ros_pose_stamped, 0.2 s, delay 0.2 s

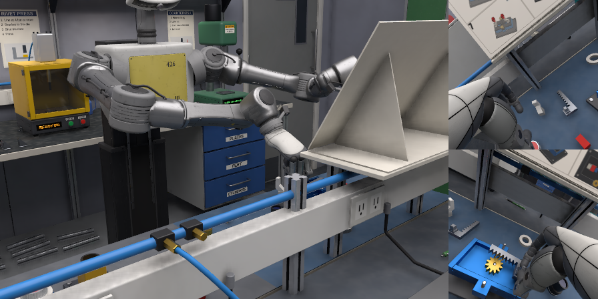R 671 94 84, 0 17 -98, 100 -7 -2, 0, tips 18 41 122, 19 61 124, 7 49 67, -11 47 60. L 701 372 144, 0 0 -100, -100 3 0, 19, tips 16 -26 122, 17 -76 123, 7 -47 80, -11 -43 71. Camera 1452 -762 501, -76 59 -27, 62 79 -2
right_pose: {position: {x: 0.6714, y: 0.0941, z: 0.0836}, orientation: {x: -0.729, y: -0.679, z: -0.058, w: 0.065}}
right_gripper: {position: 0.0000}
right_thumb: {thumb_x: 0.0181, thumb_y: 0.0407, thumb_z: 0.1221}
right_index: {index_x: 0.0194, index_y: 0.0607, index_z: 0.1236}
right_middle: {middle_x: 0.0069, middle_y: 0.0488, middle_z: 0.0674}
right_ring: {ring_x: -0.0110, ring_y: 0.0469, ring_z: 0.0602}
left_pose: {position: {x: 0.7013, y: 0.3719, z: 0.1437}, orientation: {x: 0.696, y: -0.718, z: 0.000, w: 0.001}}
left_gripper: {position: 0.0192}
left_thumb: {thumb_x: 0.0156, thumb_y: -0.0259, thumb_z: 0.1220}
left_index: {index_x: 0.0172, index_y: -0.0756, index_z: 0.1235}
left_middle: {middle_x: 0.0069, middle_y: -0.0470, middle_z: 0.0800}
left_ring: {ring_x: -0.0110, ring_y: -0.0434, ring_z: 0.0714}

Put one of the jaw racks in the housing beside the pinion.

right_pose: {position: {x: 0.6749, y: 0.0907, z: 0.0781}, orientation: {x: -0.729, y: -0.679, z: -0.058, w: 0.065}}
right_gripper: {position: 0.0002}
right_thumb: {thumb_x: 0.0211, thumb_y: 0.0647, thumb_z: 0.1091}
right_index: {index_x: 0.0238, index_y: 0.0382, index_z: 0.1093}
right_middle: {middle_x: 0.0069, middle_y: 0.0481, middle_z: 0.0676}
right_ring: {ring_x: -0.0110, ring_y: 0.0470, ring_z: 0.0602}
left_pose: {position: {x: 0.7012, y: 0.3717, z: 0.1439}, orientation: {x: 0.696, y: -0.719, z: 0.000, w: 0.001}}
left_gripper: {position: 0.0195}
left_thumb: {thumb_x: 0.0159, thumb_y: -0.0261, thumb_z: 0.1220}
left_index: {index_x: 0.0171, index_y: -0.0757, index_z: 0.1235}
left_middle: {middle_x: 0.0069, middle_y: -0.0470, middle_z: 0.0801}
left_ring: {ring_x: -0.0110, ring_y: -0.0432, ring_z: 0.0710}
